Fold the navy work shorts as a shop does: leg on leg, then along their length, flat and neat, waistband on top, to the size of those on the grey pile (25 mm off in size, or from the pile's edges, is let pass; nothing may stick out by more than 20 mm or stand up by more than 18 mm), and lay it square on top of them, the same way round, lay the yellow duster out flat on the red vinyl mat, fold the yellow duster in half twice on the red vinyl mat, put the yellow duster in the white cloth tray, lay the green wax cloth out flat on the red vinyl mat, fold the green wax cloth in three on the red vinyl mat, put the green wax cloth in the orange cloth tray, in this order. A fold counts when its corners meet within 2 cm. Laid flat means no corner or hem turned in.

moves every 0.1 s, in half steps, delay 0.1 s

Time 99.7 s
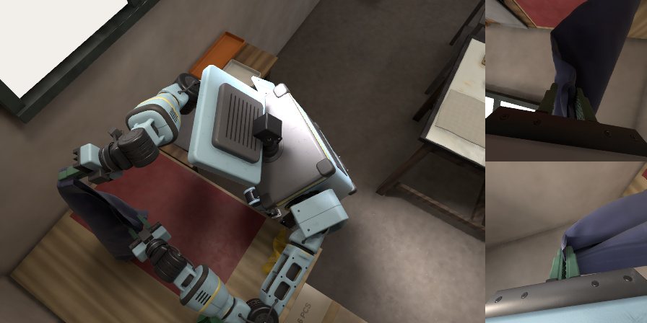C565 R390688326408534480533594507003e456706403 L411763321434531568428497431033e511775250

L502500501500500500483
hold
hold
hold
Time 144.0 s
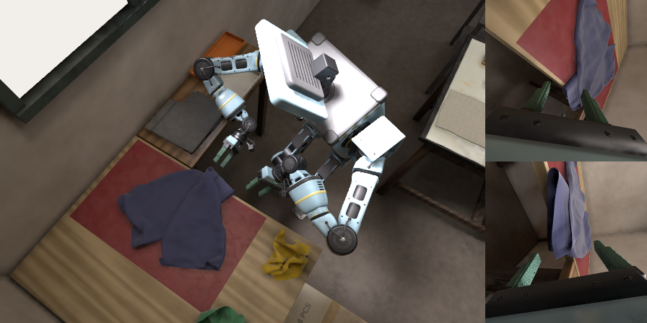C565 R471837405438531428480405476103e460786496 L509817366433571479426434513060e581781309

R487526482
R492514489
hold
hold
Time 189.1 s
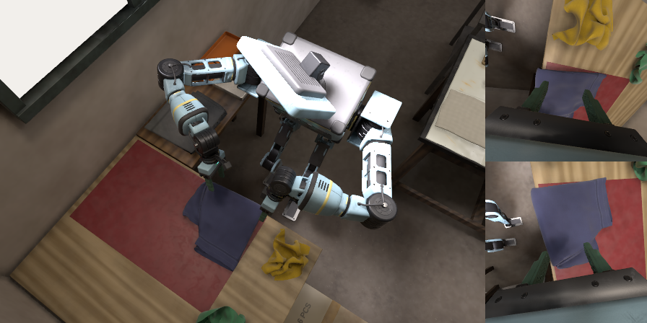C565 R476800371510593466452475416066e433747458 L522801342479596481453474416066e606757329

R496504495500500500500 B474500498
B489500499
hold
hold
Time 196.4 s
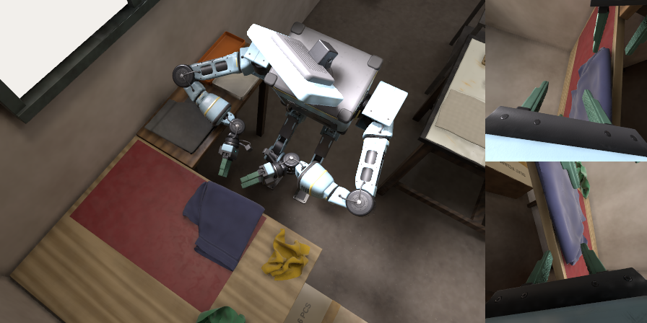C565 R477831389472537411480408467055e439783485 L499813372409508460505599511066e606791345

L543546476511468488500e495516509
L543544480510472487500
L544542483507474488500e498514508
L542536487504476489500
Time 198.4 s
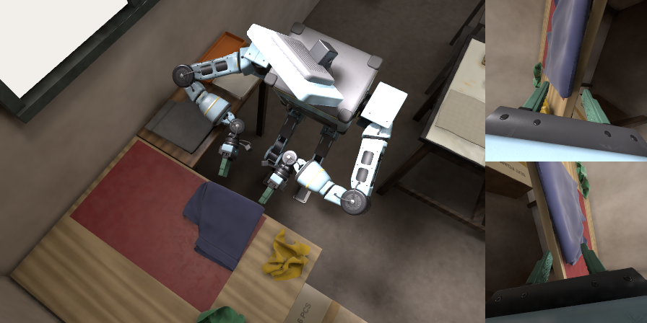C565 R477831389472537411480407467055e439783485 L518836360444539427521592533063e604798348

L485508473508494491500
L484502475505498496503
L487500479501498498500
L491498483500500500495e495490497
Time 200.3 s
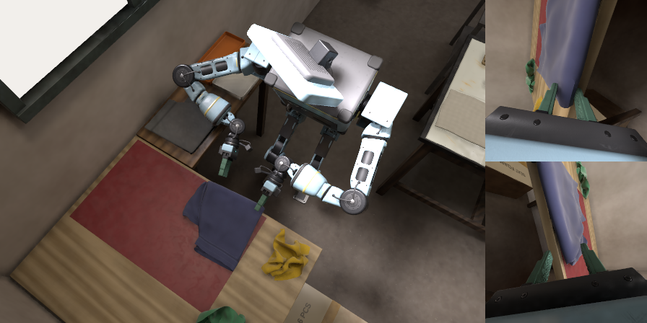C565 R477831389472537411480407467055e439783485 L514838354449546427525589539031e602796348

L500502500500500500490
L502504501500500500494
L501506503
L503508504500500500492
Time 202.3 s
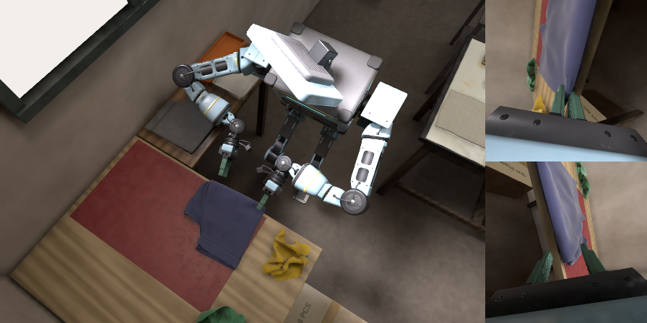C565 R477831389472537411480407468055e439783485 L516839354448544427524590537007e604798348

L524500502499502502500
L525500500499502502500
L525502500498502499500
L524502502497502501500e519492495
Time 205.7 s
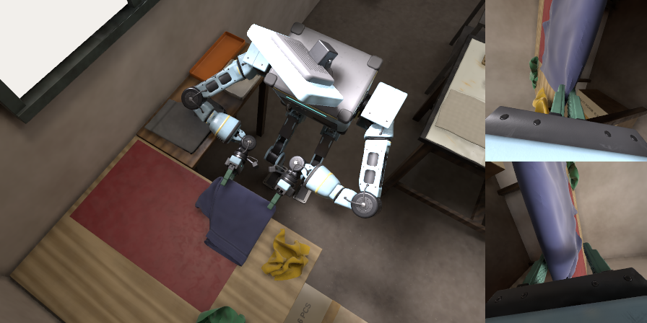C565 R479838379453519414490402484059e447799469 L527839355444541428524591533007e613797345

hold
R500500500500500500489
hold
hold
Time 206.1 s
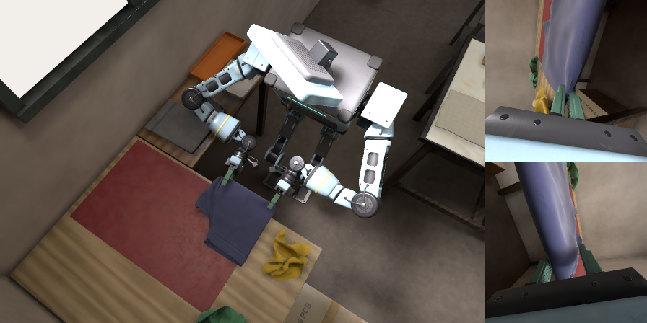C565 R479839380453519414490402484048e447799469 L527839355444541428524591533007e613797345

hold
R499502502500500500488
hold
hold
hold
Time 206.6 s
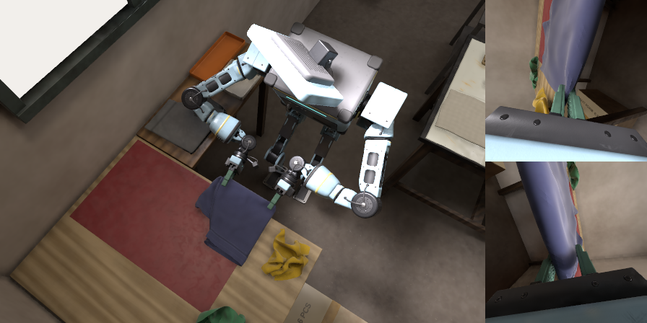C565 R479839380453519414490402484036e447799469 L527839355444541428524591533007e613797345

R500500500500500500490
R500502500500500500490
R500502500500500500497
hold
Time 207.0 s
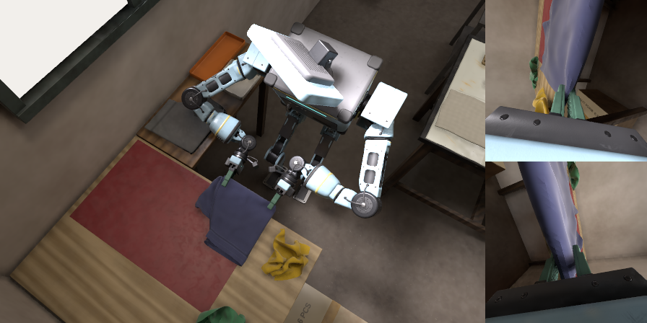C565 R478839380453519414490402484023e447799469 L527839355444541428524591533007e613797345

hold
hold
R502500501500500500490
hold
hold
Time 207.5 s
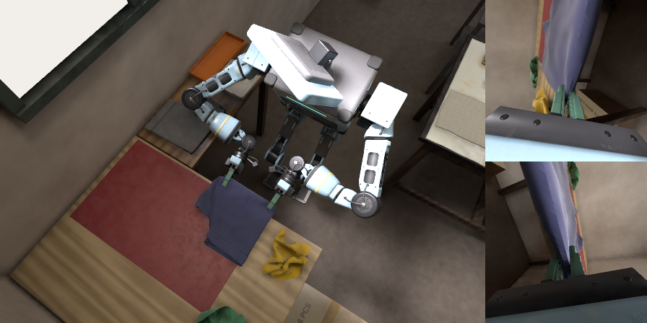C565 R479839380453519414490402484014e447799469 L527839355444541428524591533007e613797345

hold
hold
hold
R500500500500500500493
R500500500500500500493
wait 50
R499486497503500499500 L501484498497500501500
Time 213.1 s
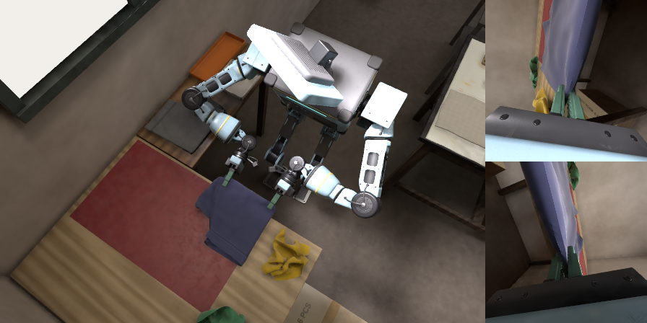C565 R479839380453519414490402484008e447799469 L527839355444541428524591533007e613797345

R499470493506500497500 L501466494495500504500
R500454488511500492500e487462495 L500450488492500507500e503476490
R499444486515500490500 L500438484489500508500
R497440480515500490500 L500434479
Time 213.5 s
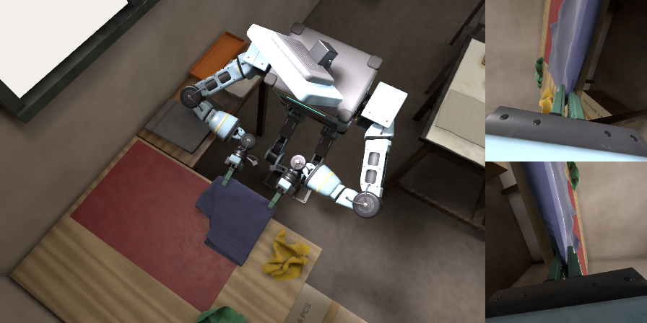C565 R479833379454524415487403479008e445795468 L527832354443537426522593530007e614794344

R497440477514500492500 L499438477501500498500e510458483
R496438475511500492500e490452481 L496438475507500495500
R497442473511500492500 L494440474511500492500
R496444470511500492500 L495440472511498492500
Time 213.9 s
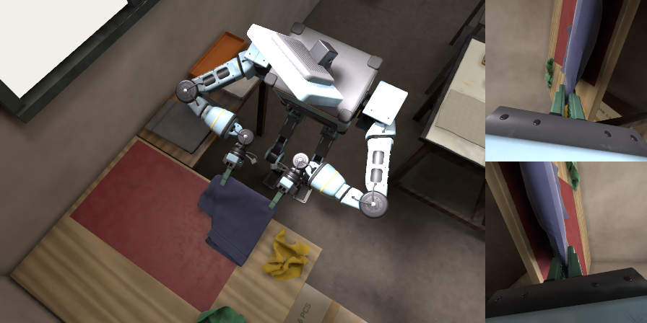C565 R478820374456536418481407469008e442785465 L526818349443537427522593530007e616785341

R496448470511500492500 L496442470511498492500
R497446473511500492500 L496440470510500494500
R499444474511500492500e499454477 L496442470510500494500
R499442474511500492500 L499440474511500492500e511450492
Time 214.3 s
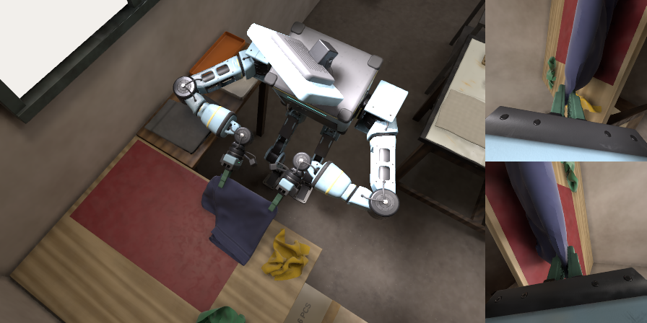C565 R477808367458546421476411461008e442777461 L525805343446546430527589538007e619775339

R500440475511500492500 L500438475511500492500
R501438478511500492500 L501436478510500494500
R503440479511500492500 L503438479510500494500
R506440481510500494500 L503438479511500492500
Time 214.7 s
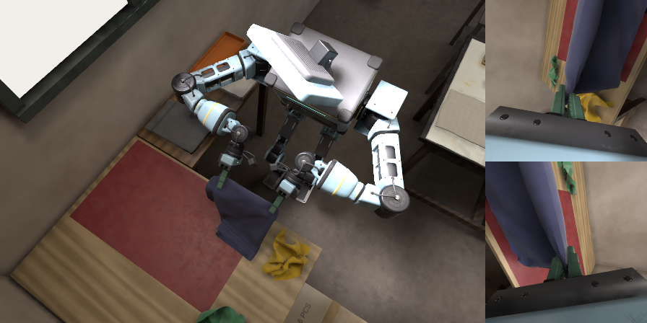C565 R477795362461554426471416454008e443767456 L525792337448555434531584545007e622765337

R506438481510500494500 L505438480511500492500e506456501
R506438481511500492500 L505438480511500492500
R505438482511500492500e514454478 L506436481510500494500
R507438483511500492500 L506436481510500494500
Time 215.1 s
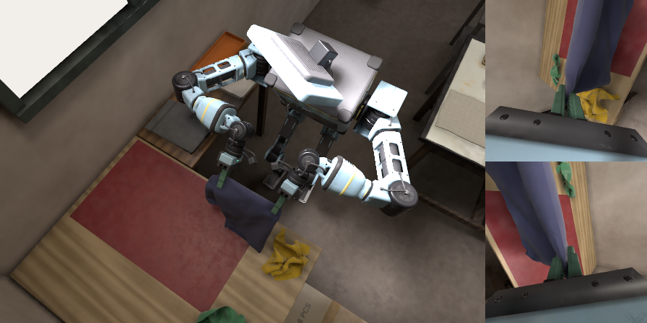C565 R478782357464562431467422447008e445758451 L526779332452563439536578552007e623756337

R506442485510500494500 L508440482511500492500
R507452488507500495500 L505450487508500493500
R505464491505500496500 L505464491506500497500
R502480497 L502482497
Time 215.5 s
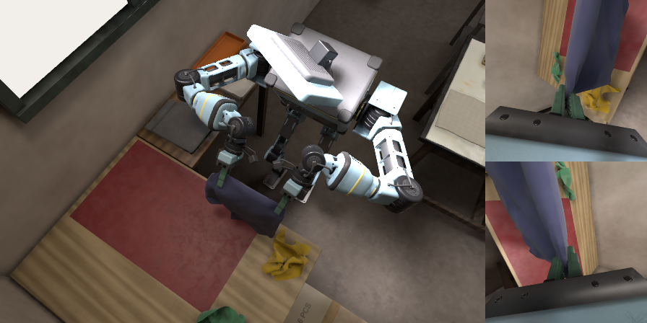C565 R480770354467569436463428441008e449750446 L527766329455570444540572557007e623749338

L501494498
hold
hold
hold
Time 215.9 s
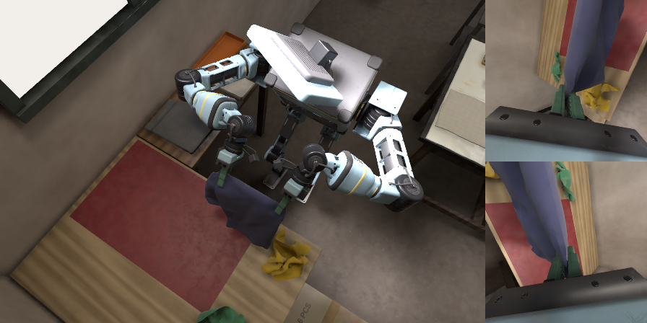C565 R480767354468570436463429440008e449749445 L528763328455571446540570559007e623748339

hold
hold
hold
hold
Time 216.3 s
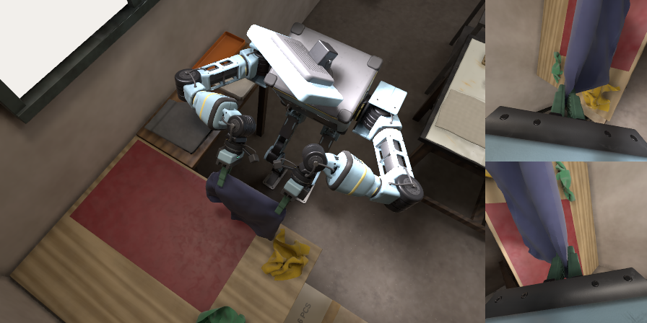C565 R480767354468570436463429441008e449749445 L528763328455571446540571559007e623748339

hold
hold
hold
hold
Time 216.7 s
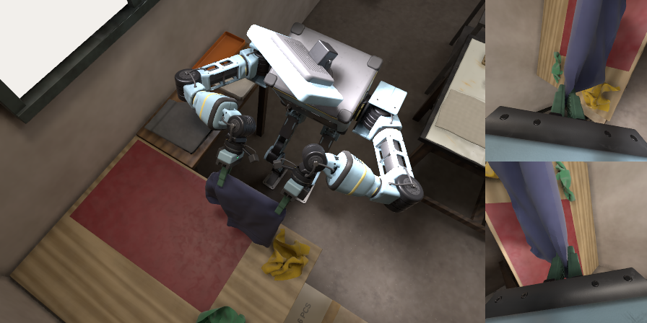C565 R480767354468570436463429441008e449749445 L528763328455571446540571559007e623748339

hold
hold
hold
hold
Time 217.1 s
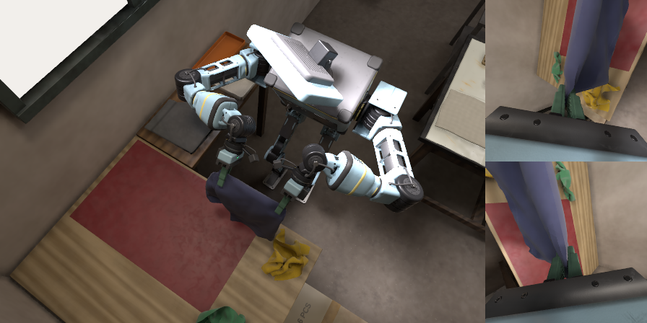C565 R480767354468570436463429441008e449749445 L528763328455571446540571559007e623748339

hold
hold
hold
hold
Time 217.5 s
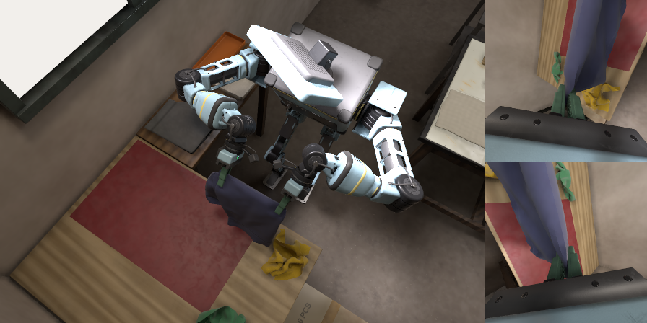C565 R480767354468570436463429441008e449749445 L528763328455571446540571559007e623748339

hold
hold
hold
hold
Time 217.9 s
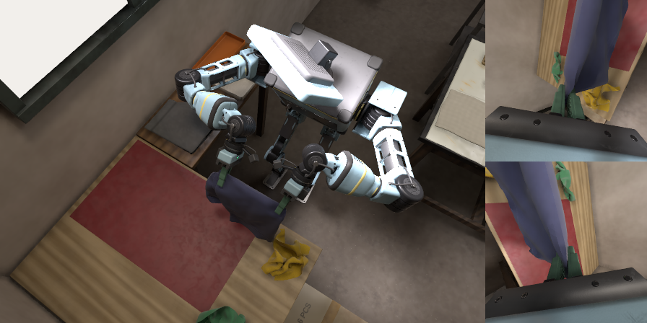C565 R480767354468570436463429441008e449749445 L528763328455571446540571559007e623748339

hold
hold
hold
hold
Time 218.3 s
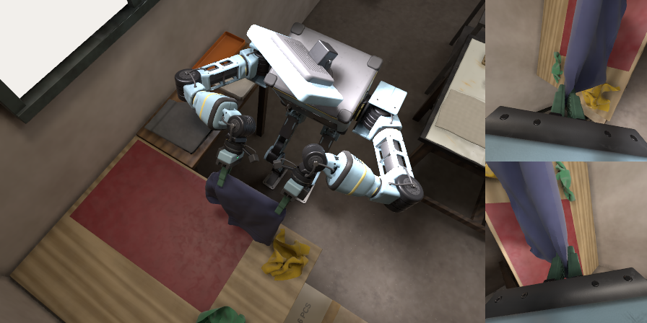C565 R480767354468570436463429441008e449749445 L528763328455571446540571559007e623748339

hold
hold
hold
hold
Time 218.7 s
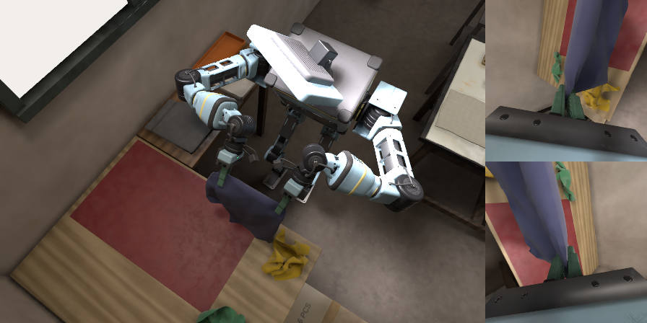C565 R480767354468570436463429441008e449749445 L528763328455571446540571559007e623748339

hold
hold
hold
hold
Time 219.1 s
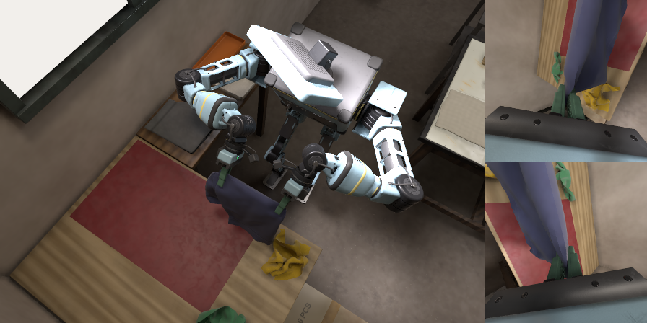C565 R480767354468570436463429441008e449749445 L528763328455571446540571559007e623748339

hold
hold
hold
hold
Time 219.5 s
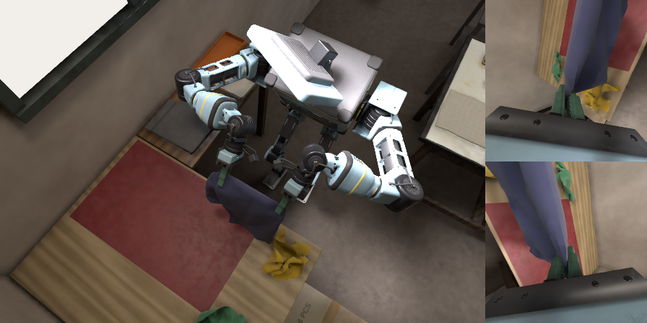C565 R480767354468570436463429441008e449749445 L528763328455571446540571559007e623748339

hold
hold
hold
hold
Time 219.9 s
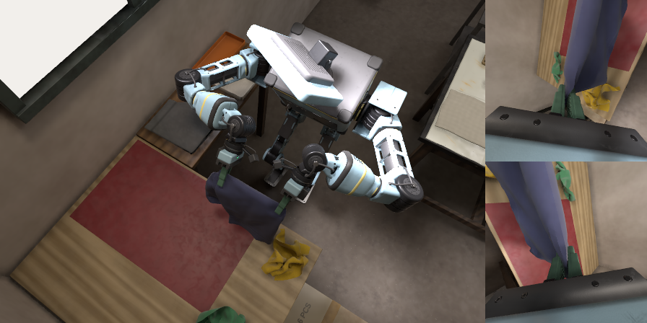C565 R480767354468570436463429441008e449749445 L528763328455571446540571559007e623748339

hold
B501501497
B501503491
B502505484
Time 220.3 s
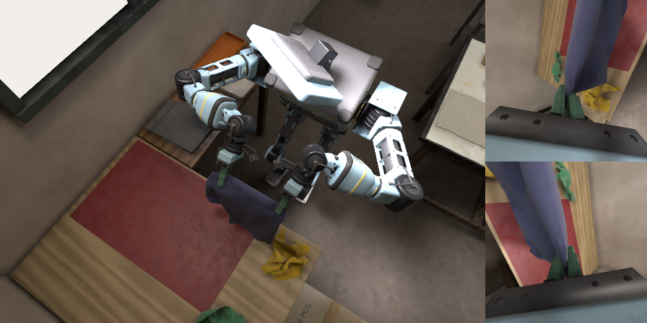C565 R480767354468570436463429441008e449749445 L527763328455571446540571558007e623748338

B503508477
B505510470
B506512463
B506514457
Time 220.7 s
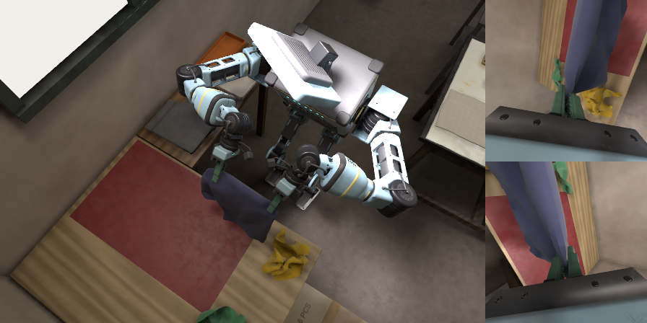C565 R474767358464570439459429443008e450749452 L520763329451571449544571556007e616748333

B507517451
L502498501 B509519445
B510520440
B510521435
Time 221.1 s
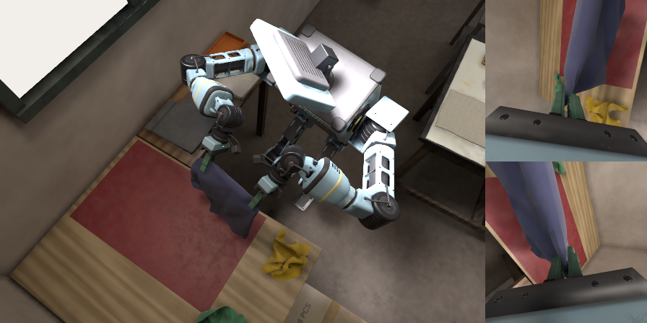C565 R463767368455570444451429450008e453749464 L504763333444571456552571549007e599748323

B511522431
B512524427
B512525424
B512526421
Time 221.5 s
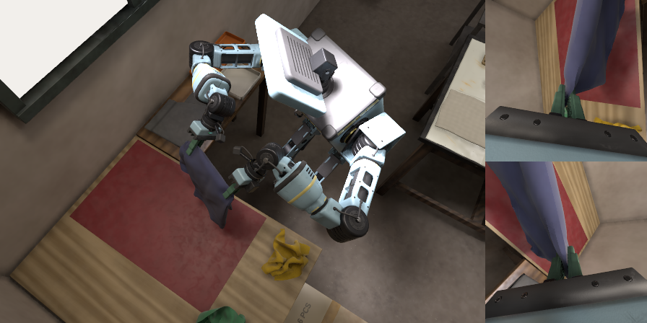C565 R450767386444570455441429461008e460749482 L482763343436571469561570537007e573748313

B513526419
B513526418
B514527417
B514527418
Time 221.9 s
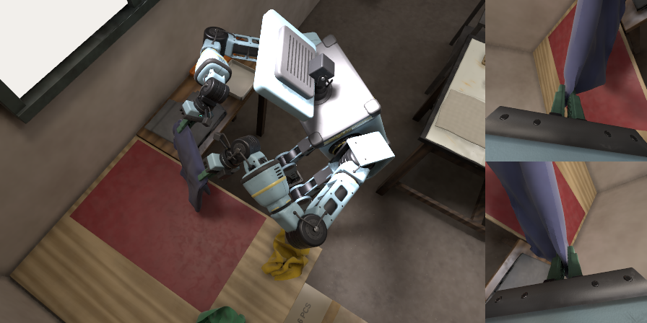C565 R440767410435570470434429477008e473749500 L461763360431571486568570521007e541748308

B513527418
B513527418
B513526421
B512525423
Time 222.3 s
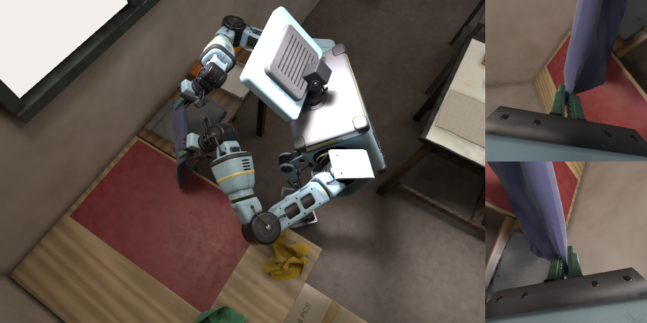C565 R436767435430570488430429494008e491749515 L443763382430571504571570503007e509748312

B512524426
B511523430
B510521434
B510520438
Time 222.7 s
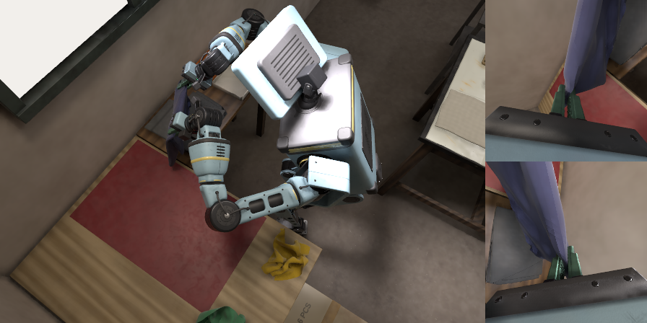C565 R438767459429570504431429510008e509749524 L433763405432571520570570487007e480748322

B509519443
B508517450
B507515455
B505512462
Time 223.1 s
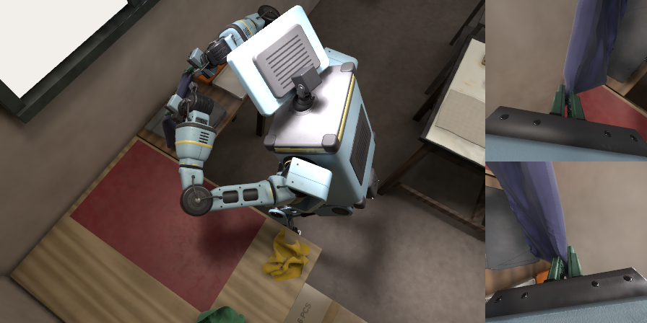C565 R442767476431570516433429522008e525749528 L429763425437571531566570475007e461748334

B504510468
B504508475
B503506482
B501504489
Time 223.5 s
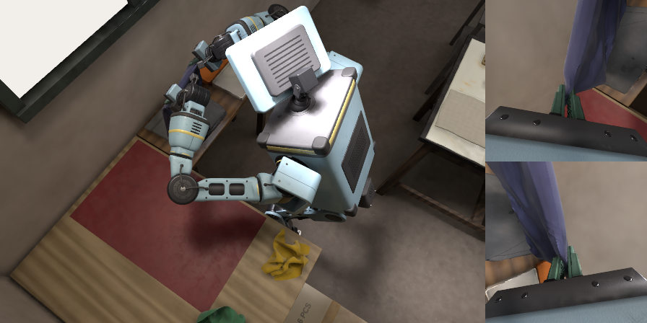C565 R447767486433570523436429529008e534749529 L428763436440571537563570468007e451748343

hold
hold
hold
hold
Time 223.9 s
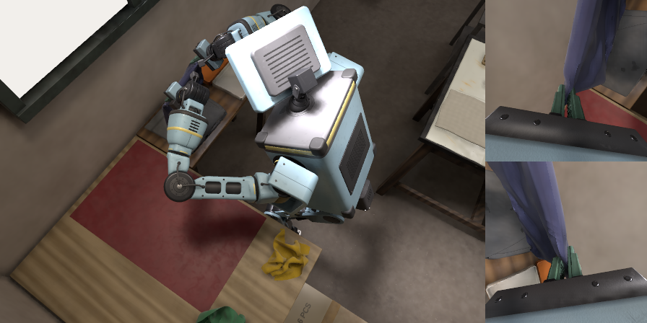C565 R448767488433570525437429530008e536749529 L428763438441571539563570467007e449748344

hold
hold
hold
hold
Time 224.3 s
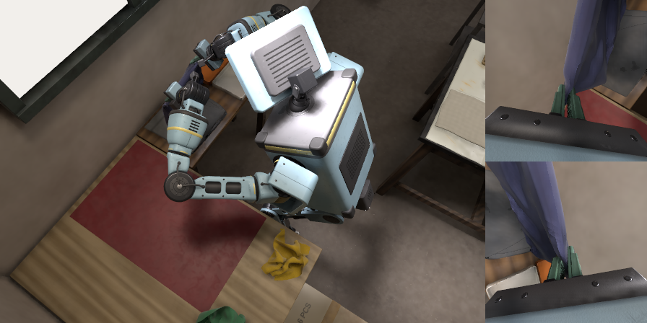C565 R448767488433570525437429530008e536749529 L428763438441571539563570467007e449748344

R500500500
hold
hold
hold
